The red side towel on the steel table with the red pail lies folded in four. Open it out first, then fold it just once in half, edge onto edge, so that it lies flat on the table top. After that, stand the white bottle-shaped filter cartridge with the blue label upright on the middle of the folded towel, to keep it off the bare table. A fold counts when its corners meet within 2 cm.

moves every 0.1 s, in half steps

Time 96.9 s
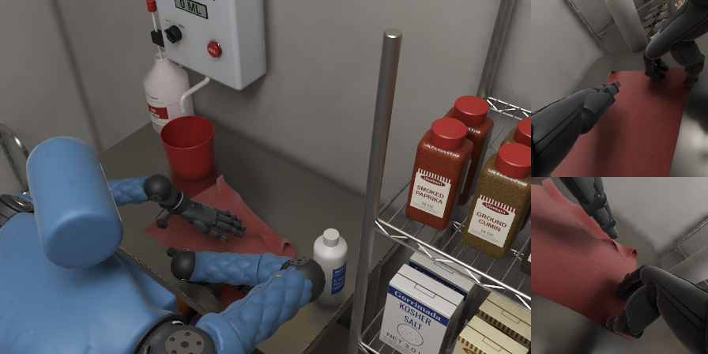C542 R461795471500600500581500558040t517518624i526575624m506575625r485576621e507724422 L445787505495600496401494485028t558397574i533358597m506348602r478356597e345747507

L521506481478500523500
L522504480478500526500
Rt501500500m500502500 L523504482478500526500
L524504487478500523500
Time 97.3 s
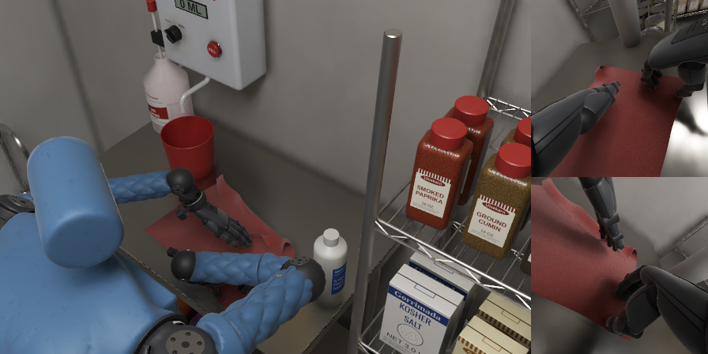C542 R461795471500600500581500558041t517518623i526575624m506575624r485576621e507724422 L449789501476595478404473488028t558397574i533357596m506347601r478356597e359748508

L526504493484500516500
L527504502492500509500
L528504510
Rm500501501 L530500514
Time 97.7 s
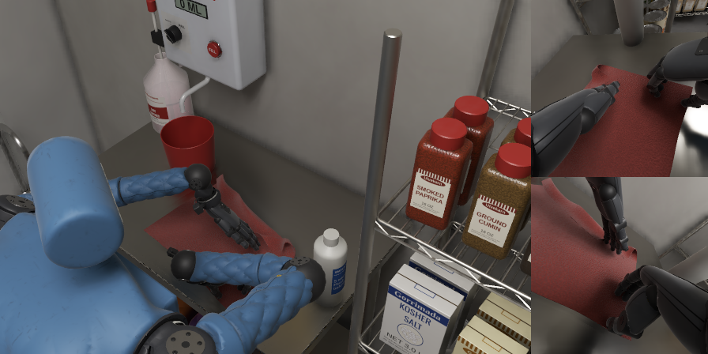C542 R461795471500600500581500558041t517518623i526575624m506576624r485576621e507724422 L454790502470591473406466490028t558397574i533357596m506347601r478356597e370747508

L531498519
L534498521
L533498523
Rt500500501 L532498521
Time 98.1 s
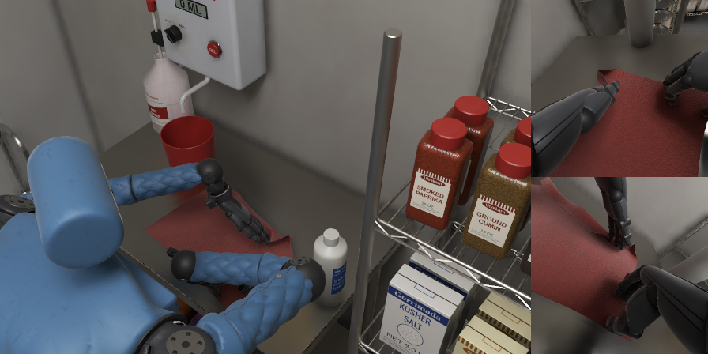C542 R461795471500600500581500558040t517518623i526575624m506575624r485576621e507724422 L463790508470591473406466490028t558397574i533357596m506347601r478356597e378745508

L532498521
L533498523
L532498524
Rt500499500 L533498523
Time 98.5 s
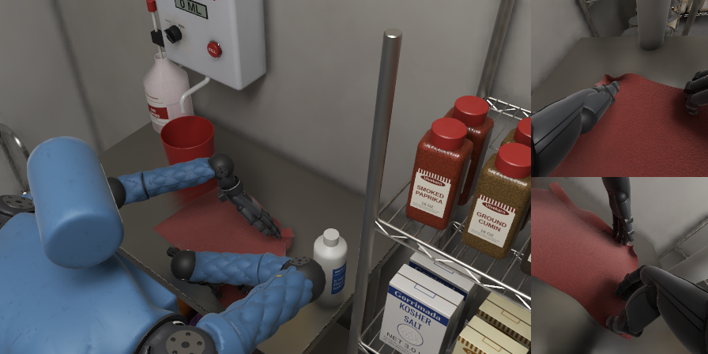C542 R461795471500600500581500558040t517519624i526575624m506575625r485576621e507724422 L470790513470591473406466490028t558397574i533357596m506347601r478356597e386742507

L533498523500496500500r500499500
L536496522501492498500
L536496522501488498500
L536496522502488501500
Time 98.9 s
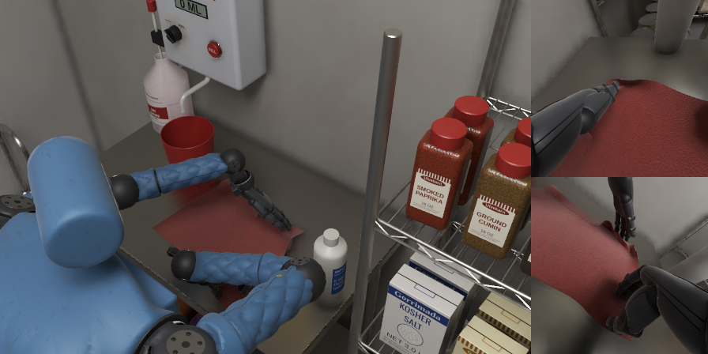C542 R461795471500600500582500558040t517519624i526575624m506575625r485576621e507724422 L478790519472591470407466484028t558397574i533357596m506347601r478355597e395739505

Rt500499500 L533498520502488501500r500499498
L531498519501488498500
L519498511501492498500r500500499
Lr500501501
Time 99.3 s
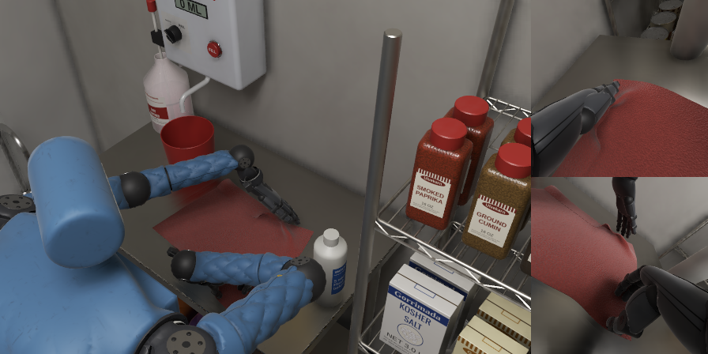C542 R461795471500600500581500558040t517518624i526575624m506575625r485576621e507724422 L484790522474591469409466478028t558397574i533357596m506347601r478355595e403734502

L498496499
hold
Rt500499500
hold
L497494497
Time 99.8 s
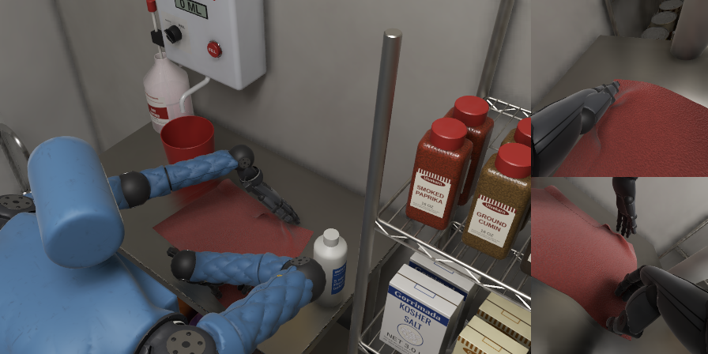C542 R461795471500600500581500558040t517518624i526575624m506575625r485576621e507724422 L484790522474592469409466477028t558397574i533357596m506347601r478356597e403734502

L490474494500494500500
L482452487500488500500
L474452475500482500500
L470466461500474500500e446518520
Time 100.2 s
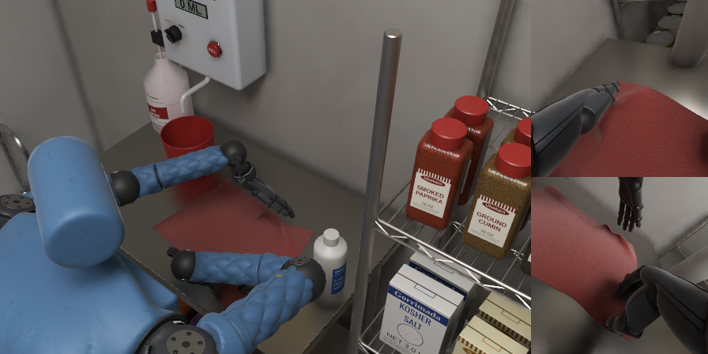C542 R461795471500600500581500558040t517518623i526575624m506575625r485576621e507724422 L480783520477592467411467470028t558397574i533357596m506347601r478356597e396736506

L469482453500468500500
L471494447497466500500
L473496446497464500500
L474498450500464500500
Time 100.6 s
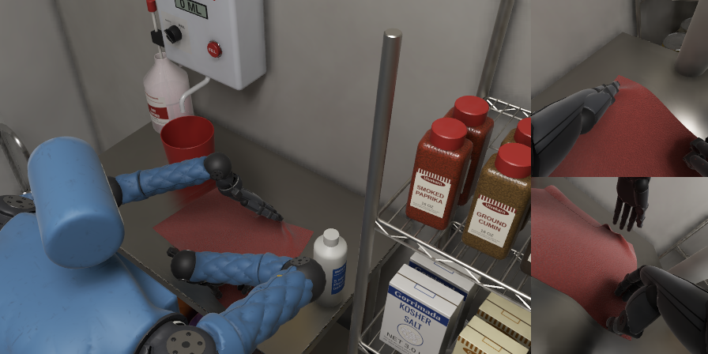C542 R461795471500600500581500558040t517518623i526575624m506575625r485576621e507724422 L474781507488592462423467445028t558397574i533357596m506347601r478356597e384742508

L479504454500468500500
L481512458499472502500
L485526472499482502500
L488540487
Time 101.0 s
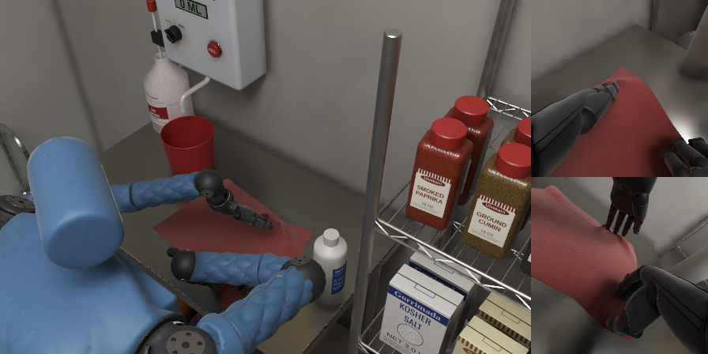C542 R461795471500600500581500558040t517519623i526575624m506575625r485576621e507724422 L470784500494592461434467432028t558397574i533357596m506347601r478356597e379748505

L496538502
L503530515
Rt499499500 L512518523
L515506528
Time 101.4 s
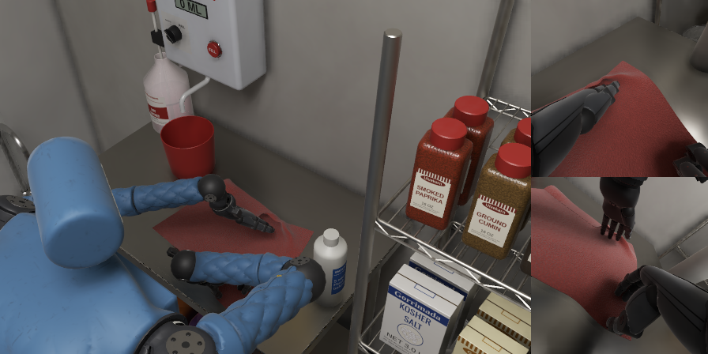C542 R461795471500600500581500558040t517518623i526575624m506575625r485576621e507724422 L471791503494592460434466432028t558397574i533357596m506347601r478356597e379750504

L517496533
L517496533
L517496533500496500500
L517498533500490500500
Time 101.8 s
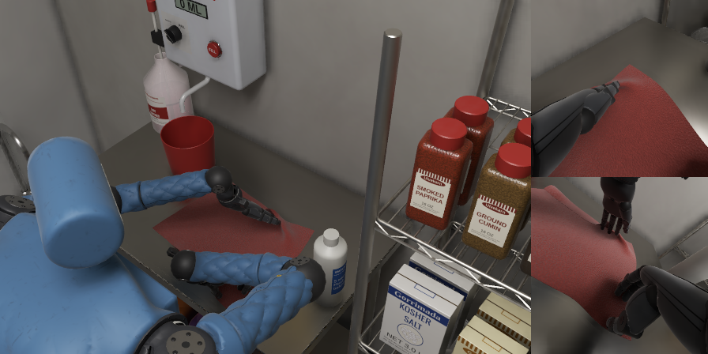C542 R461795471500600500582500558040t517518623i526575624m506575625r485576621e507724422 L475791512495591460436466431028t558397574i533357596m506347601r478356597e383747504

Rm500501501 L515496531501486498500
L513498532501482498500
L513498532500480500500
L511498533500480500500
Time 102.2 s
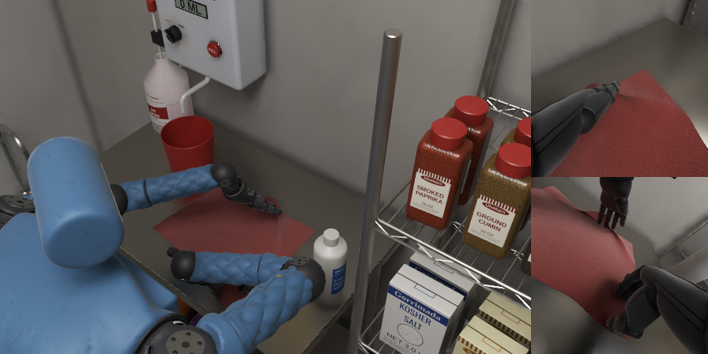C542 R461795471500600500582500558040t517518623i526575624m506575625r485576621e507724422 L479791519501591459446466423028t558397574i533357596m506347601r478356597e387746504

L502496535503486500500e508484506
L488496537503492500500
Rt500500501 L478496539500496500500
L472498536
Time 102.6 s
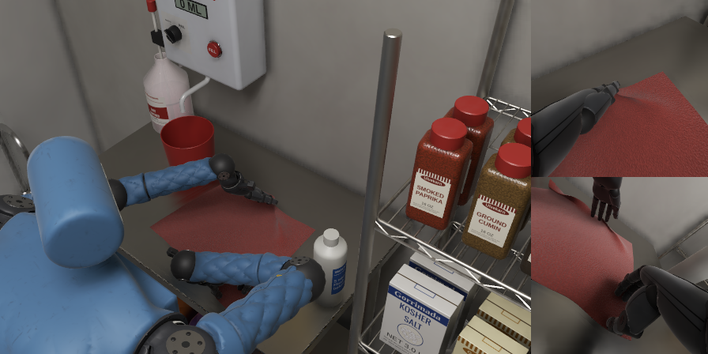C542 R461795471500600500582500558040t517519624i526575624m506575625r485576621e507724422 L476791528503592460450466420028t558397574i533357596m506347601r478356597e387743506

L472498536
Rt500499500m500501500 L472498536
L473496535
L472498536
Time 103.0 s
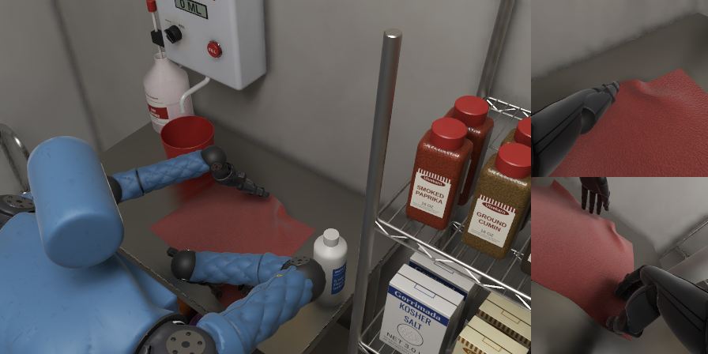C542 R461795471500600500582500558040t517519624i526575624m506575625r485576621e507724422 L470791537503592460450466420028t558397574i533357596m506347601r478356597e383742508

L472498536502500501500
L472496536503500503500
L472496536502500504500
L475498536502500504500
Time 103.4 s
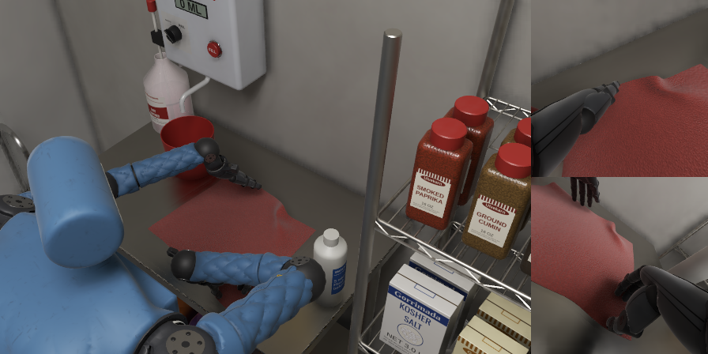C542 R461795471500600500582500558040t517519624i526575624m506575624r485576621e507724422 L464791546501592461451466420028t558397574i533357596m506347601r478356597e380741510

L476498535502500504500
L476496535503500505500
L475496536
L476498532502500504500
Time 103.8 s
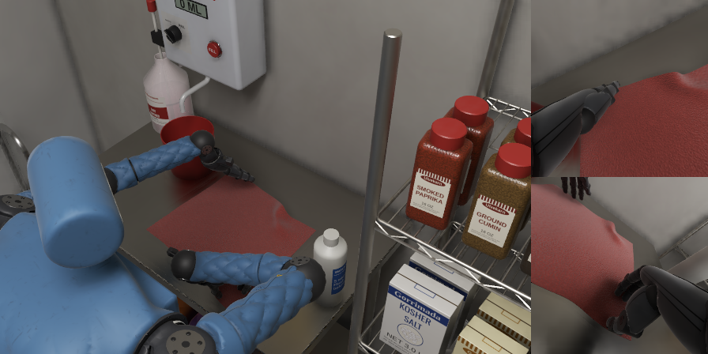C542 R461795471500600500582500558040t517519624i526575624m506575624r485576621e507724422 L458791554498593462452466419028t558397574i533357596m506347601r478356597e380738512

L485498518
L496496505
hold
L500498497
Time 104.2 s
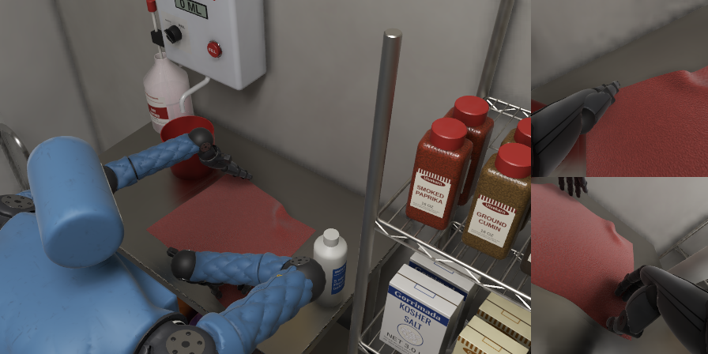C542 R461795471500600500582500558040t517519624i526575624m506575624r485576621e507724422 L457791556497593462452466419028t558397574i533357596m506347601r478356597e380737512

hold
L498496490500500497500
L491494474498500493500
L487496468496500492500
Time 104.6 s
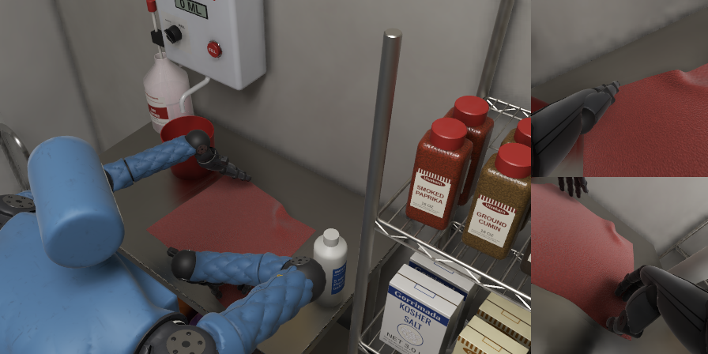C542 R461795471500600500582500558040t517519624i526575624m506575624r485576621e507724422 L456791553500592462451467420028t558397574i533357596m506347601r478356597e376739512

L487504478
Rt501498500 L489506491
L486502501
L482500506
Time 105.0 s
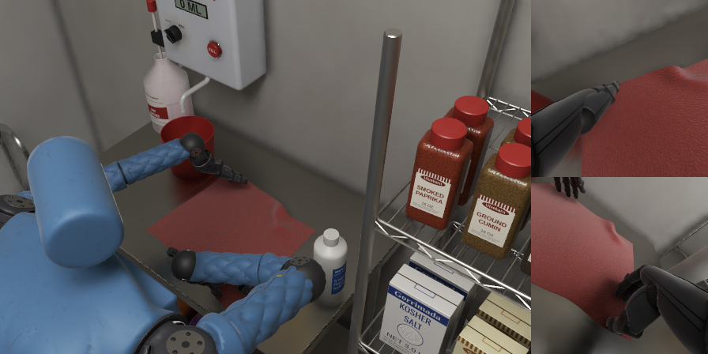C542 R461795471500600500582500558040t517518623i526575624m506575624r485576621e507724422 L453792552501592462450467420028t558397574i533357596m506346600r478356597e372741512

Rm500501501 L479500509
L482492506502500501500m500501502
L484480497506504505500e487488510
L486468486512506505500m500501501
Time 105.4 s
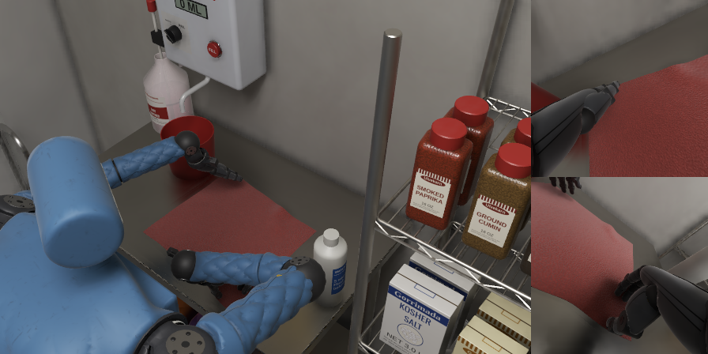C542 R461795471500600500581500558040t517518623i526575624m506575625r485576621e507724422 L449789553499594465449469420028t558397574i533357596m506347602r478356597e368740513

L482464475519508503500
Rt500499500 L476466464524510502500m500500499
L471464460526512501500
L476470464521510500500
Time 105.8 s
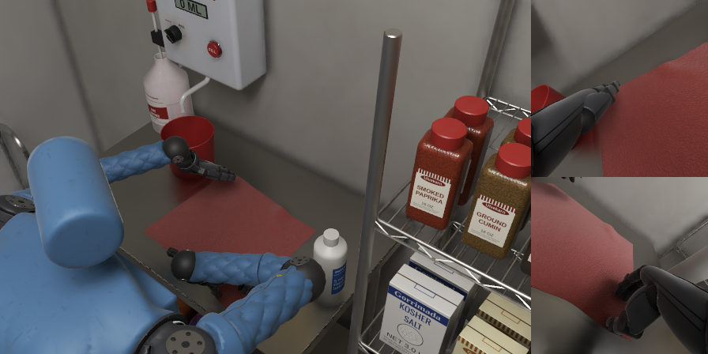C542 R461795471500600500581500558040t517518623i526575624m506575625r485576621e507724422 L444782546496598483443484419028t558397574i533357596m506347601r478356597e357740514

L488484480511506499500
hold
L501498498499500502500
hold
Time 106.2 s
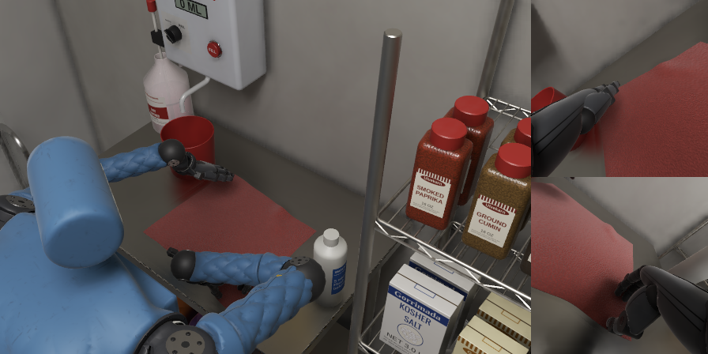C542 R461795471500600500582500558040t517518623i526575624m506575625r485576621e507724422 L443782545496599486442486420028t558397574i533357596m506347601r478356597e354739513

hold
Rt500500501 Lt503501501i500501502
Lt517516509i499508509m500505505r500501502
Rm500502501 Lt522543527i497521519m500516514r501509509
Lt504572543i496530523m500531520r502520516
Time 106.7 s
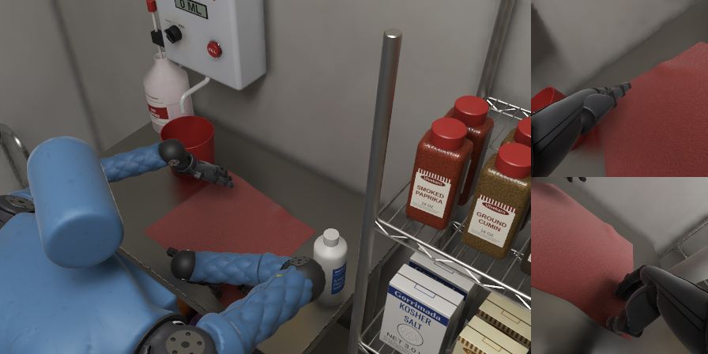C542 R461795471500600500582500558040t517519624i526575624m506575625r485576621e507724422 L443782545496599485442486420040t577420589i532370609m506357610r479361603e354739513

Lt464590543m500537518r503526518
Lt443578525i498517509m500526510r502521513
Lt452546509i499509504m500516504r502516507
Lt476525497m500507501r501512505
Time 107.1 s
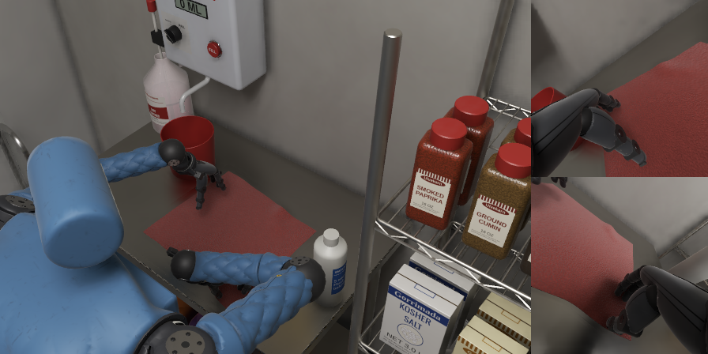C542 R461795471500600500582500558040t517519624i526575624m506575625r485576621e507724422 L443782545496599485442486420095t529503625i529393623m506389624r481385618e354739513

Rm500501500 Lt487510497
R501504496t501493500i500505501m500507500r500504500 L491498492503502500500t493498500i500505501m500507500r501509502
R501498496t501492500m500508500r500505500 L470502483504504498500t495488501i499510501m500511500r501512500
R501492496t500491499m500508500 L452506476504504498500t498486501i499511500m500512500r501512500
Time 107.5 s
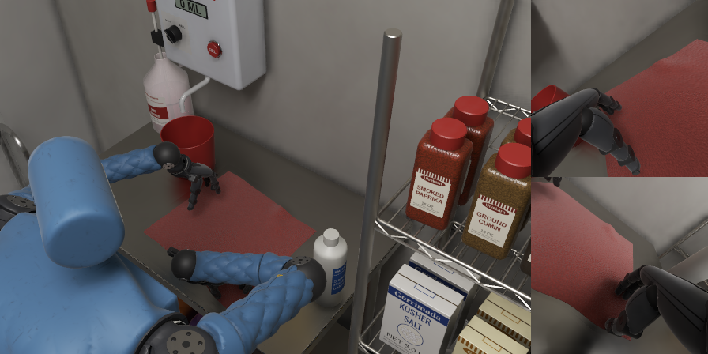C542 R462795471500600500581500558050t518514624i526579625m506581625r485579621e507724422 L438782543496599488440488421087t517504624i528403626m506400625r483400621e350740513

R501486496i500501500m500505500r500502500 L448508472506506500500i499509499m500512500r501511500
R503482497t499500500m500499500 L448506472507506498500i499508499m500512500r501512500
R501482498t500503500m500497500 L448506472505506497500t500499499i499511500m500512500r501512500
R504482498 L448508472504506498500t500512498i499506500m500507500r501507500
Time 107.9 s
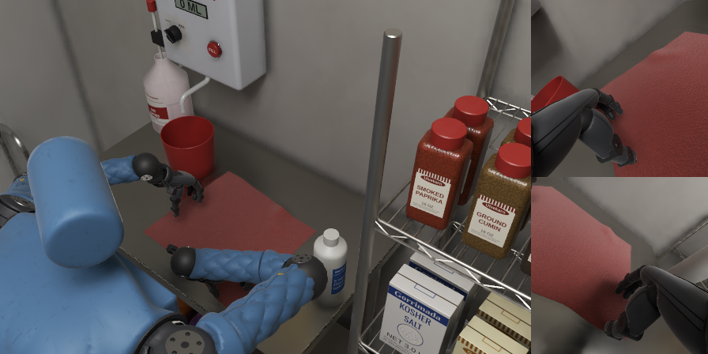C542 R462792470500600500581500558052t517512623i527579625m506581625r484580621e508722422 L427784537498600492437493423065t517497624i527415625m506414625r484415621e336738510

R507486498500498500500t500502500 L448508472506506500500t500497500i500506500r501507500
R510488498500496500500 L449508473507506498500t500500499i500501500m500501500r500501500
R510488498 L451508472507506498500t500491499i500504500m500504500r500503500
R510488498500498500500 L451508472506506500500t500493499r500502500
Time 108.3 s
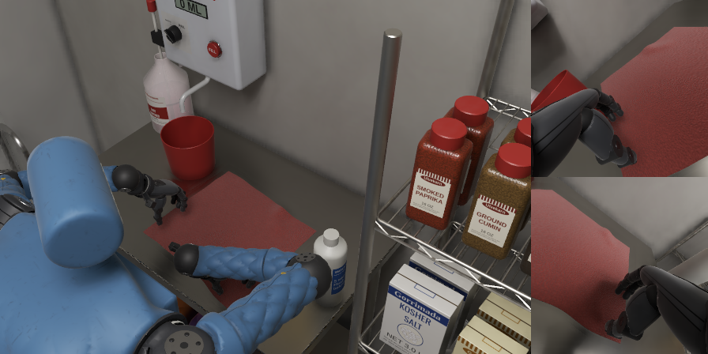C542 R464789471500600500580500560050t517513623i527579625m506581625r484580621e510720421 L415787532499600498433498426061t517496624i527419625m506418625r484418621e323734506

R510488498500496500500 L451508474504506498500t500495500i500502500m500501500
R508490499 L461504481504504498500t501486500i499508499m500505499
L482500487t500498500i500501500m500501500
R503498497
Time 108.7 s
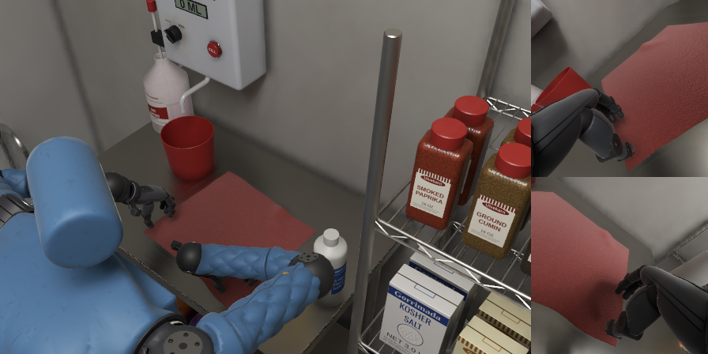C542 R465788471500600500579500561050t517513623i527579625m506581625r484580621e511718420 L409788529500600500431500427048t517487624i526423624m506421624r484420621e314728503

Lt499501500i500496501
Lt500499500i500498500
R500506497 L498506496
R500522497 L497524497e504504501
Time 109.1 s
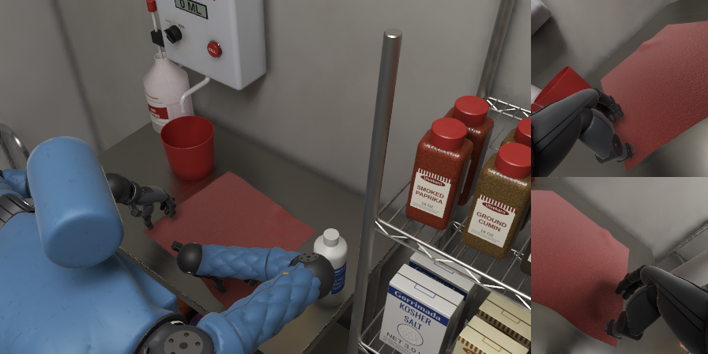C542 R465790471500600500579500561050t517513623i527580625m506581625r484580621e511718420 L409790528500600500431500427050t517487624i527421625m506420625r484420621e315728503

R500534497 L497534497t500499500
R500534500 L498532499
R501524498 L497524497
hold
